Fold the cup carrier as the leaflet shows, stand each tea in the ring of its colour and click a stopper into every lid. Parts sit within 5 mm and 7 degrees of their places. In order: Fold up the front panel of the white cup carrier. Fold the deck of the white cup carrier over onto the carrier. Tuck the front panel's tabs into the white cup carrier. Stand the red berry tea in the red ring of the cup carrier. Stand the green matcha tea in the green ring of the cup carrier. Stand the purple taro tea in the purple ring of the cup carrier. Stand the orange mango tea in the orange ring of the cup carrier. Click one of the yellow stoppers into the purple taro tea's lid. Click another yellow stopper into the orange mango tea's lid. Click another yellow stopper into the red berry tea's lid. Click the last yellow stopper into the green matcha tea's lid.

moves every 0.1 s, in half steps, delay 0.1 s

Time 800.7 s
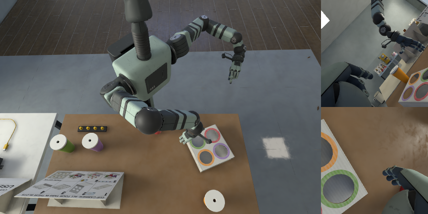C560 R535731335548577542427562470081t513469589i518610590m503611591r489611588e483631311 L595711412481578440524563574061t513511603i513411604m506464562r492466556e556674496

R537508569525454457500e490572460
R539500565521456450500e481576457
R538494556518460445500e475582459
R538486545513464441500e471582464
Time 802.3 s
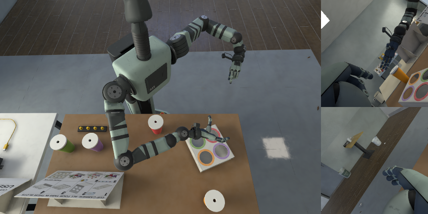C560 R564704334579499562559532426081t513469589i518610590m503611591r489611588e448692294 L595711412481578440524563574061t513511603i513411604m506464562r492466556e556674496

R436474366473562490500e442538516
R423488371477560500500e443532518
R414500381482558509500e448528518
R408508394486552515500e452520517
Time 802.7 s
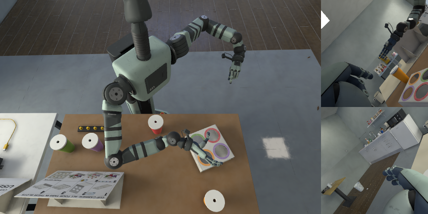C560 R552698304597502523522511403081t513469589i518610590m503611591r489611588e435700297 L595711412481578440524563574061t513511603i513411604m506464562r492466556e556674496

R407516407490546518500e454516516
R408520420494540520500e459514518
R414522435496536521500e466510513
R421522447498530520500e472506512
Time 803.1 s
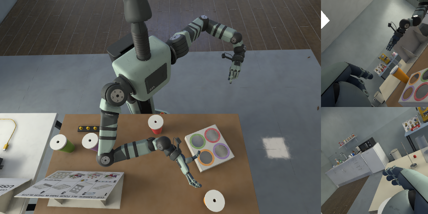C560 R533702283598516488488504401081t513469589i518610590m503611591r489611588e424703301 L595711412481578440524563574061t513511603i513411604m506464562r492466556e556674496

R430520458501524518500e477506512
R441518468502520515500e477504509
R452514478501514513500e485502507
R463510485501510509500e489502504
